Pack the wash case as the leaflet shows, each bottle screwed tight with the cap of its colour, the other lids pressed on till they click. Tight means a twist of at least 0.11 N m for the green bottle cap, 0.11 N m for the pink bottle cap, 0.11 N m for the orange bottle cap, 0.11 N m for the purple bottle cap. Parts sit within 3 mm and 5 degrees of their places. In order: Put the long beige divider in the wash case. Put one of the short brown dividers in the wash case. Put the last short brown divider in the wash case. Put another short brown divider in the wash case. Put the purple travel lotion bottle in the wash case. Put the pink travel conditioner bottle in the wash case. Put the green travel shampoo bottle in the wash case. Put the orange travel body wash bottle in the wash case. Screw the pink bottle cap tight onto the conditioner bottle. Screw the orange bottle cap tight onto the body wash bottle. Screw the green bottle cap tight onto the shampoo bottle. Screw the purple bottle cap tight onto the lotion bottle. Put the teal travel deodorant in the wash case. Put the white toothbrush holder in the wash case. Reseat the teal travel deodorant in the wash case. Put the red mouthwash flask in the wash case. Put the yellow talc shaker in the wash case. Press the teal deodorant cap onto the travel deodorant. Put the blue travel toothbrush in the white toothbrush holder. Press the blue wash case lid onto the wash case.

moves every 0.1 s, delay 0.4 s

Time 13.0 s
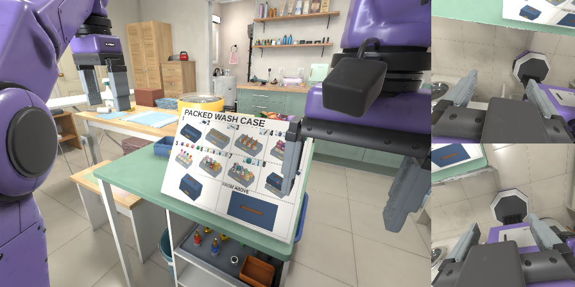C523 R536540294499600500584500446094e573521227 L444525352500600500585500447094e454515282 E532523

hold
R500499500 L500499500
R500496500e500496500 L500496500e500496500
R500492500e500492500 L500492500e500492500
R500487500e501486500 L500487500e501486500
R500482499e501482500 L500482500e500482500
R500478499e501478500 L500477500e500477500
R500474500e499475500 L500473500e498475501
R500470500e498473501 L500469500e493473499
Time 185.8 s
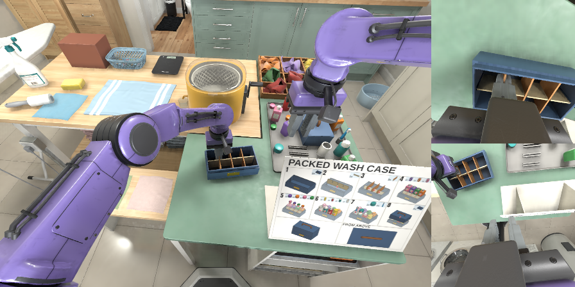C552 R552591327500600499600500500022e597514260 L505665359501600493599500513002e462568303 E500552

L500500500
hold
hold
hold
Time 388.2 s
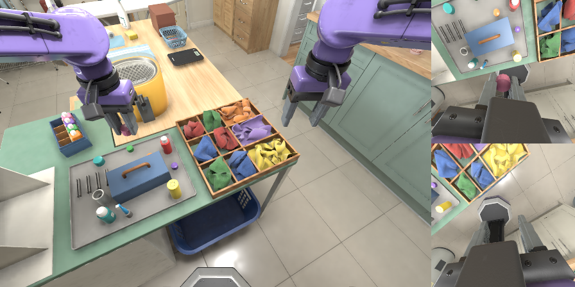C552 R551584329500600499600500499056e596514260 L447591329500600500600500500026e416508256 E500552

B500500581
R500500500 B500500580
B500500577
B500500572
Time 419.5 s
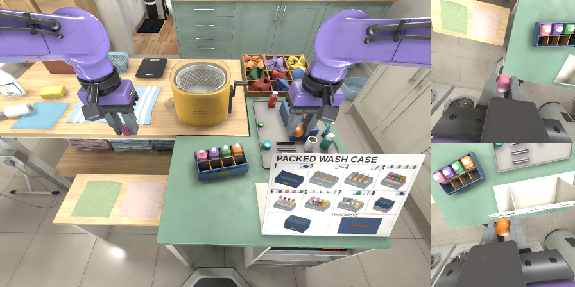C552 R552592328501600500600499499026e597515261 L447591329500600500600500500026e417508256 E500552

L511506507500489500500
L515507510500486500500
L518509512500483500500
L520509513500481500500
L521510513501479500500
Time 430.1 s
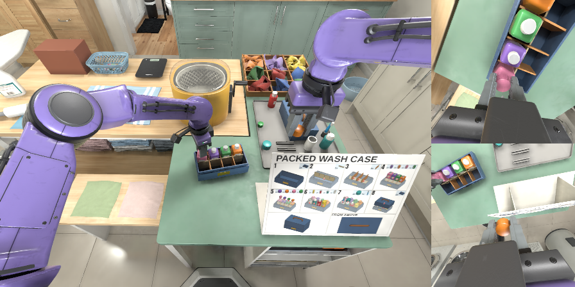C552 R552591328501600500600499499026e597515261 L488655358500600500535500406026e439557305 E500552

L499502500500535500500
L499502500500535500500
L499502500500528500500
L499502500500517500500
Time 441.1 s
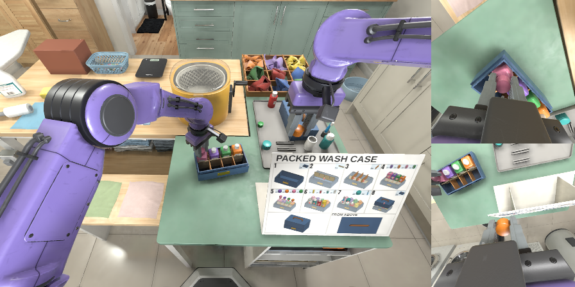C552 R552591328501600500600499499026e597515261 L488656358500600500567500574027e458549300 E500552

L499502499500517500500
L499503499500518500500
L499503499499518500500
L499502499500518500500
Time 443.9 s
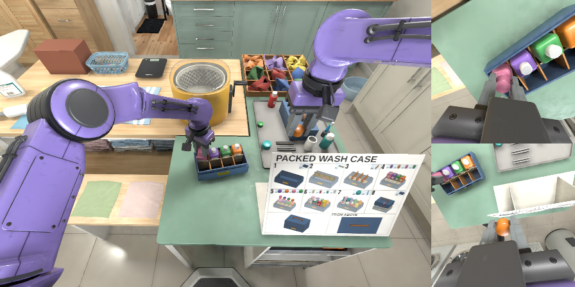C552 R552591328501600500600499499026e597515261 L488656359501600500581500441027e446553304 E500552

L498502499500517500500
L498503499500517501500
L498503499500518501500
L498503500499518501500
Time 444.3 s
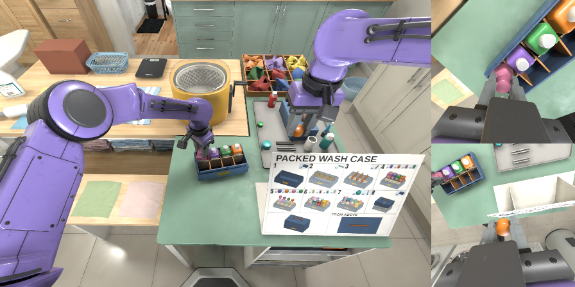C552 R552591328501600500600499499026e597515261 L488656359500600500567500426027e445554304 E500552

L498502500499518500500
L498502500499517500500
L498503500500518500500
L498503500500518501500
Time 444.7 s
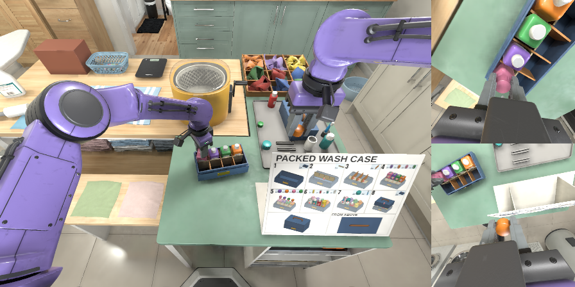C552 R552591328501600500600499499026e597515261 L488656359500600501550500414027e444554305 E500552

L498502500500518501500
L498502500500517500500
L498503500500517500500
L498503500500518500500
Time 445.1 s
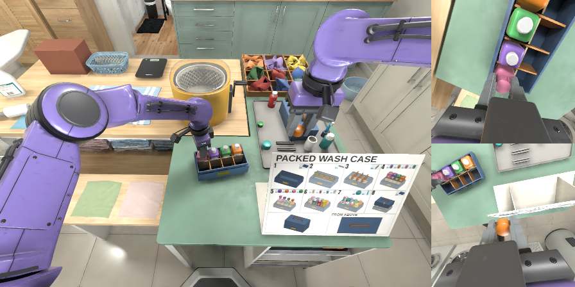C552 R552591328501600500600499499026e597515261 L488656359501600500531500405027e442556305 E500552

L498503500500518501500
L498502500500518501500
L498502500500517501500
L498502500500517500500
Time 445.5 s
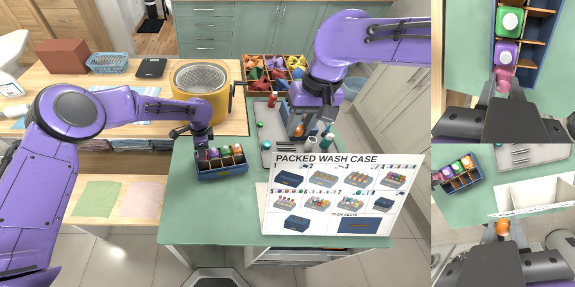C552 R552591328501600500600499499026e597515261 L488656359501600500511500401027e441557305 E500552

L498503500500518500500
L498503500500518500500
L498502500500518501500
L498502500500517501500
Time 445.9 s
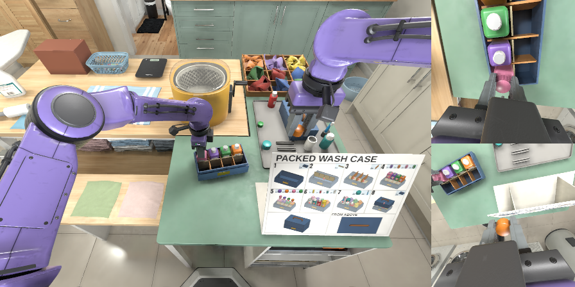C552 R552591328501600500600499499026e597515261 L488656359500600500490500401027e440558305 E500552

L498503500500518501500
L498503501500517500500
L498503501500512500500
hold
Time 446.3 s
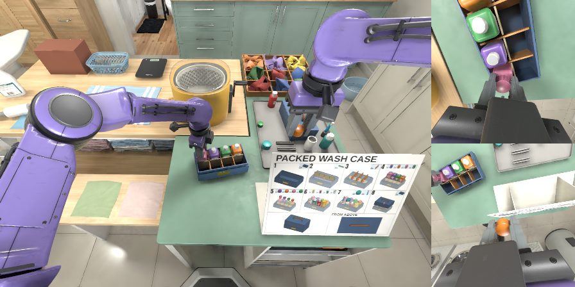C552 R552591328501600500600499499026e597515261 L488656359501600500469500405027e439559306 E500552

hold
hold
L498502501500501501500
L498502501500506501500
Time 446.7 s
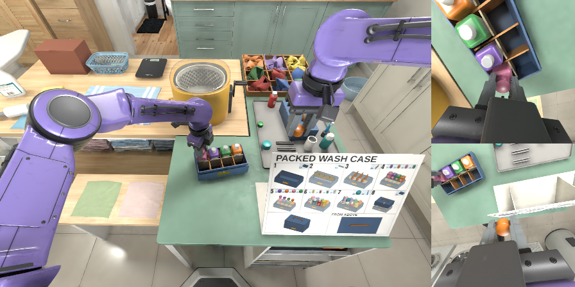C552 R552591328501600500600499499026e597515261 L488657359501600500452500413027e438560306 E500552

L498502501500511500500
L498502501500515500500
L498502501500517500500
L498502501500518501500
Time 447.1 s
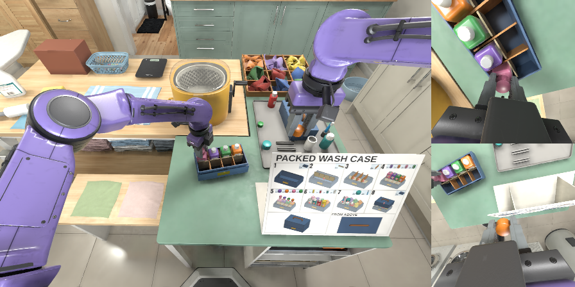C552 R552591328501600500600499499026e597515261 L488657359500600500449500414027e437560306 E500552

L498501501500518501500
L498501501500518500500
L498502501500517500500
L498502500500517500500
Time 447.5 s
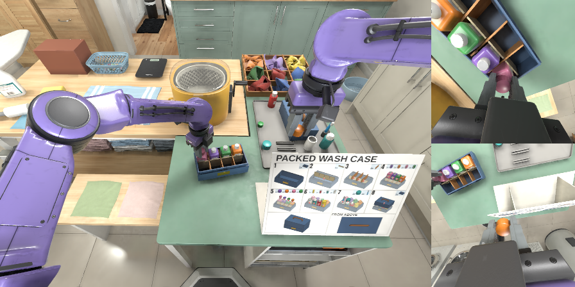C552 R552591328501600500600499499026e597515261 L488657359501600500435500424027e437561306 E500552

L499501500500517501500
L499501500500518501500
L499502500500518500500
L499502500500518500500
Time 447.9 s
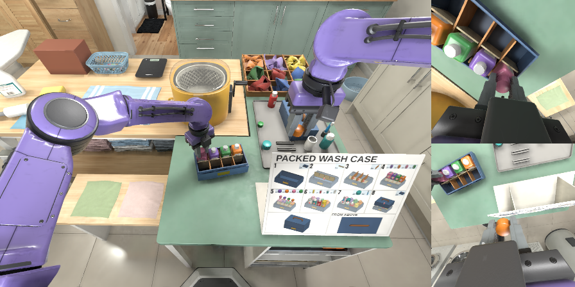C552 R552591328501600500600499499026e597515261 L488657359500600500421500439027e436562306 E500552

L499501500500518500500
L499501500500518500500
L499501501500517500500
L499502501500517500500
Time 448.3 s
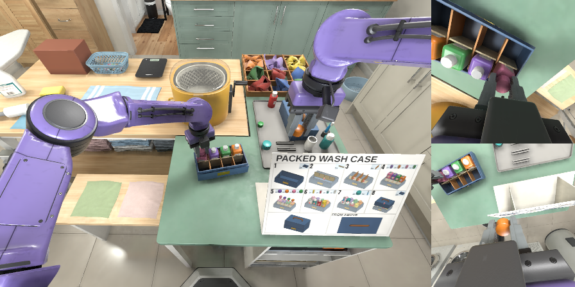C552 R552591328501600500600499499026e597515261 L488657358500600500410500457027e435563306 E500552

L499501501500517500500
L499501500500518500500
L499501501500518500500
L499502501500518500500
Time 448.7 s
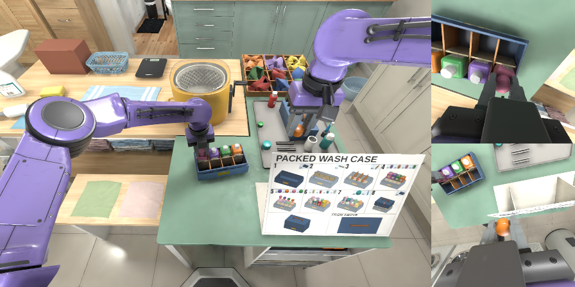C552 R552591328501600500600499499026e597515261 L488657358500600500403500477027e434564306 E500552

L499501501500517500500
L499501500500517500500
L499501500500517500500
L499501500500517500500
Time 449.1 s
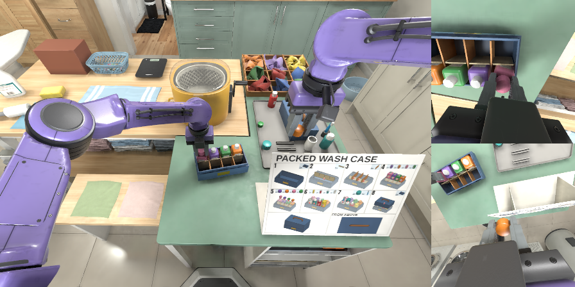C552 R552591328501600500600499499026e597515261 L488657358500600500400500498027e433565306 E500552

L499501500500517501500
L499502500500518501500
L500501500500518500500
L500501501500518500500
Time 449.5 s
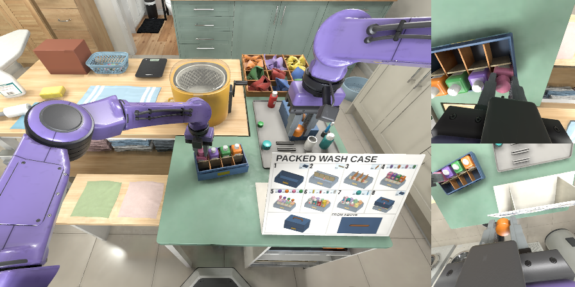C552 R552591328501600500600499499026e597515261 L488657358500600500402500518027e432566306 E500552

L500501501500517500500
L500501500500517500500
L500501500500517500500
L500501500500518500500
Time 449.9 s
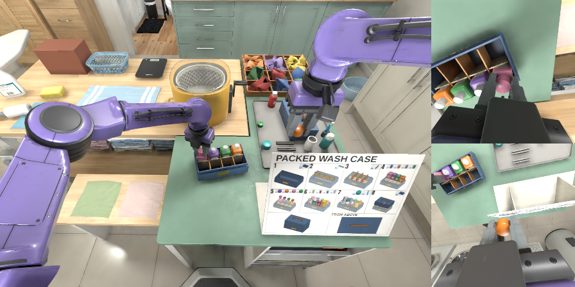C552 R552591328501600500600499499026e597515261 L488657358500600500408500538027e432567306 E500552

L500501500500518500500
L500501500500517500500
L500501500500517500500
L500501500500517500500
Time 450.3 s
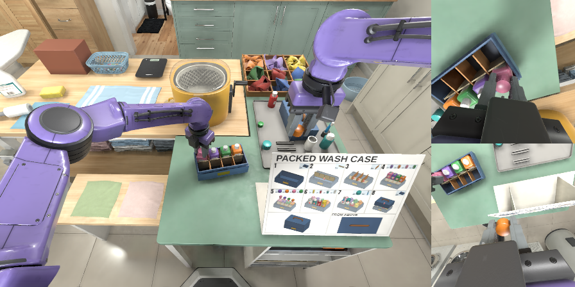C552 R552591328501600500600499499026e597515261 L488657358500600500418500557027e431568306 E500552

L500501500500518500500
L500501500500518500500
L500501500500517500500
L500501500500511500500
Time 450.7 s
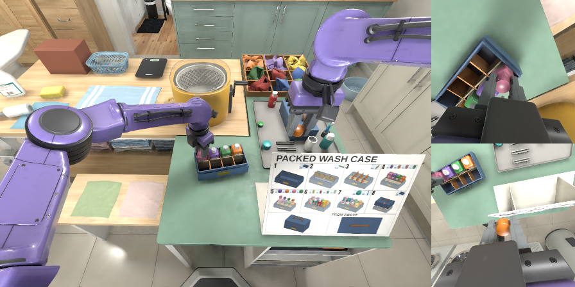C552 R552591328501600500600499499026e597515261 L488657358500600500431500572027e431569306 E500552

hold
hold
hold
L500501500500500500515
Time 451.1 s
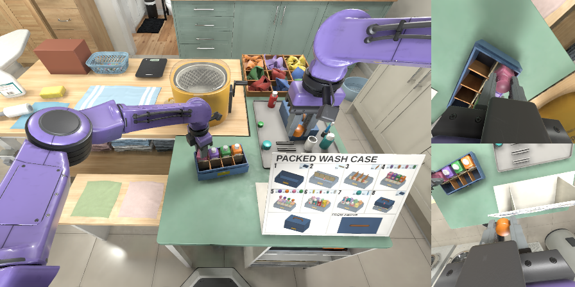C552 R552591328501600500600499499026e597515261 L488657358500600500447500585027e430570306 E500552

L500501500500500500509
hold
hold
hold
hold
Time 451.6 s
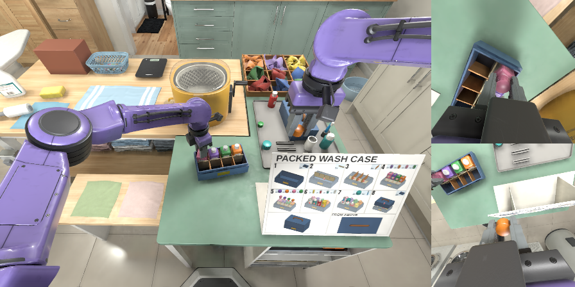C552 R552591328501600500600499499026e597515261 L488657358500600500450500586029e430570306 E500552

hold
L500498500
L500497500500496500500
L500497500500477500500
L500499500500455500500
L500500500500438500500e507488500
L500500500500432500500e508488500
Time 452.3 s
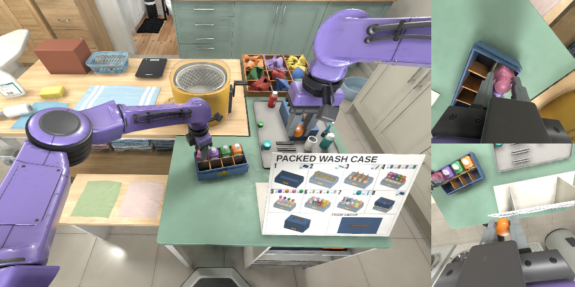C552 R552591328501600500600499499026e597515261 L488657358500600500450500586036e430570306 E500552

L499500500500430500500e509487500
L500499500500430500500e511485499
L500499500500430500500e513485499
L501499500500430500500e514485498
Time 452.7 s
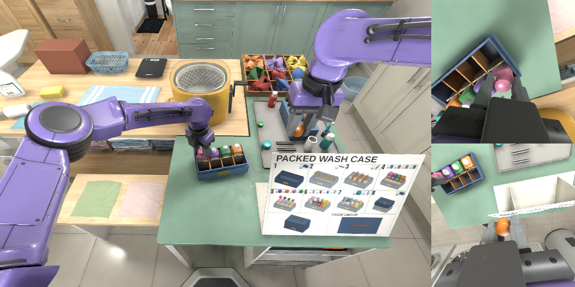C552 R552591328501600500600499499026e597515261 L488657358500600500413500550036e432567306 E500552

L500499500500430500500e514485498
L500500500500430500500e515486498
L499500499500430500500e516486498
L500500499500430500500e517487497
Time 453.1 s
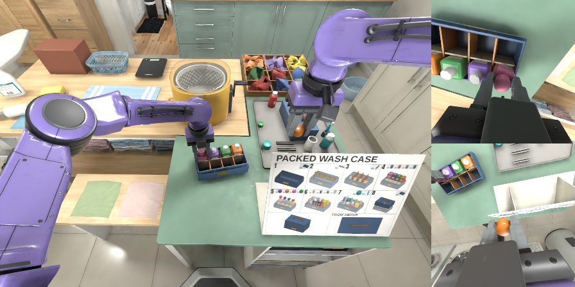C552 R552591328501600499600499499026e597515261 L488656358500600500405500469036e435562306 E500552

L500500500500429500500
L500500500499429500500
L500499500499430500500
L500499500500430500500
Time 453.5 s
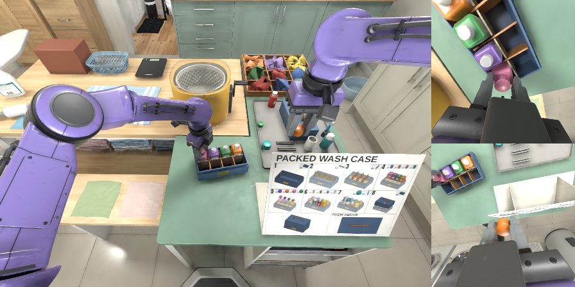C552 R552591328501600500600499499026e597515261 L488656358500600500459500409036e440557305 E500552

L500499500500430500500
L500500500500430500500
L500500500500430500500e519494495
L500500500500434500500
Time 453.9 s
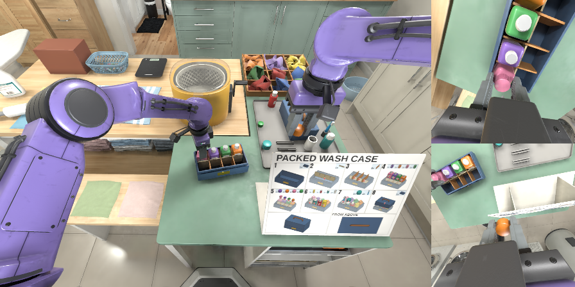C552 R552591328501600499600499499026e597515261 L488656358500600500541500409036e446552304 E500552

L500500500500454500500
L499500500500476500500
hold
hold
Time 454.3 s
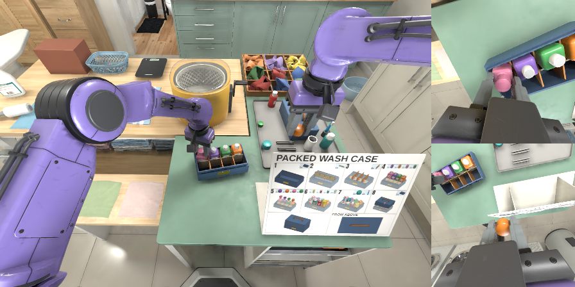C552 R552591328501600500600499499026e597515261 L488656358500600500595500470036e454549301 E500552

hold
L500500500500500500496
hold
L500500500500500500496
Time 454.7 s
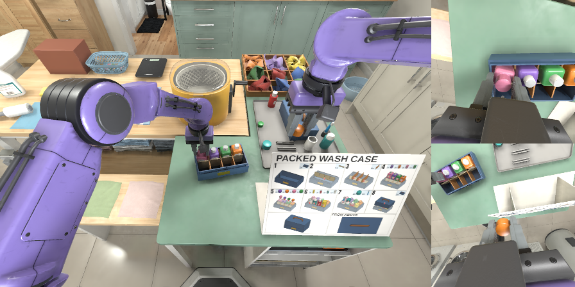C552 R552591328501600500600499499026e597515261 L488656358500600500600500500036e457548300 E500552

hold
L500500500500500500496
hold
L500500500500500500496
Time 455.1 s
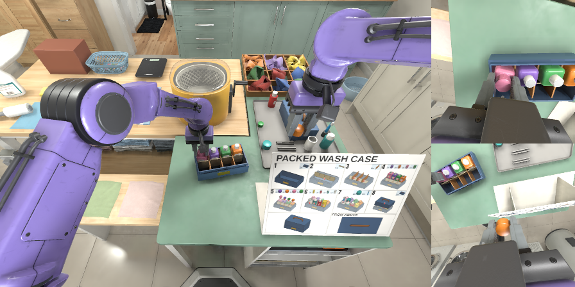C552 R552591328501600500600499499026e597515261 L488656358500600500600500500028e457548300 E500552

hold
L500500500500500500496
L500500500500500500505
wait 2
L500500499500503500500
L500501499500509500500
L500501500500514500500
L499501500499517500500
L499502500499517500500
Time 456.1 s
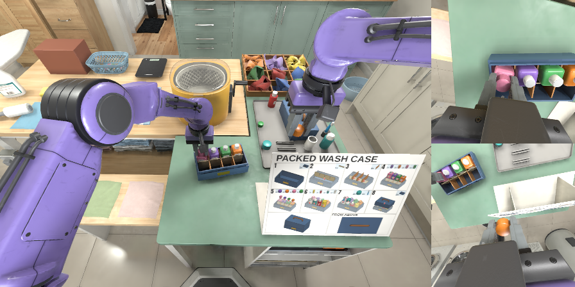C552 R552591328501600500600499499026e597515261 L488656358500600500600500500027e457548301 E500552

L499501499500518500500
L500501499500518500500
L500501500500518500500
L500502500500517500500
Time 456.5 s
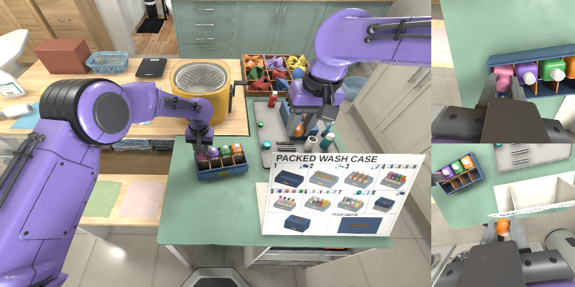C552 R552591328501600500600499499026e597515261 L488656358500600500599500484027e456549301 E500552

L500501500500517500500
L500501499500517500500
L500501500499518500500
L499501500499518500500
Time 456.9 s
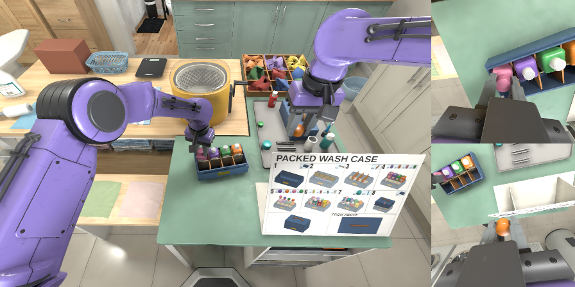C552 R552591328501600500600499499026e597515261 L488656358500600500593500464027e454549301 E500552

L500501499500518500500
L500501499500517500500
L500501500500517500500
L500501500500517500500
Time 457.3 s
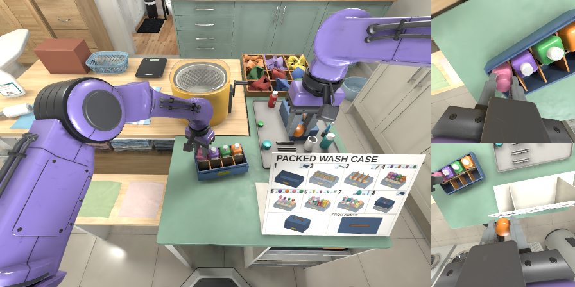C552 R552591328501600500600499499026e597515261 L488656358500600500584500445027e453550302 E500552

L500501499500517500500
L500501499500518500500
L500501500499518500500
L500501500499518500500
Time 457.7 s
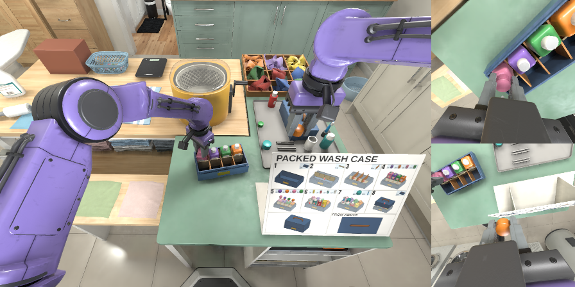C552 R552591328501600500600499499026e597515261 L488656358500600500571500429027e451550302 E500552

L500501499500517500500
L500501499500517500500
L500501499500517500500
L500501500499517500500
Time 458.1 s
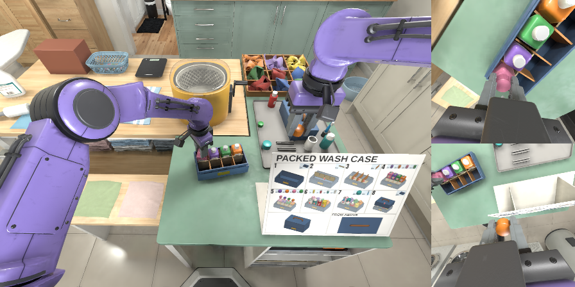C552 R552591328501600500600499499026e597515261 L488656358500600500554500416027e449551303 E500552

L500501499499517500500
L500501499500518500500
L500501499500518500500
L500501499500518500500
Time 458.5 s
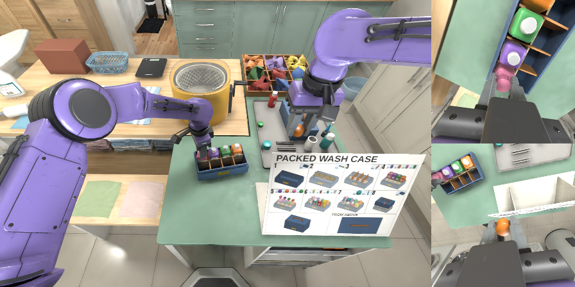C552 R552591328501600500600499499026e597515261 L488656358500600500536500407027e448552303 E500552

L500501499499517500500
L500501499499515500500
L500501499499512500500
L500500500500500500500
